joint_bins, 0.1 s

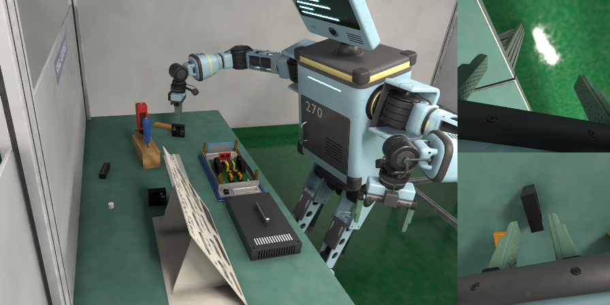R joints 81 78 -78 79 88 -80 36, 416 -596 104, 1 1 -100, 58 81 1, 36. L joints 109 102 -96 133 89 -91 79, 262 451 184, 1 1 -100, -74 68 0, 110. Torso joints 500. Base. Camera 1048 971 806, -45 -76 -46, -88 48 6

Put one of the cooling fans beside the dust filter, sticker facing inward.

124 126 127 125 128 134 127 83 128 128 128 128 128 128 128 255 128 128 128 128
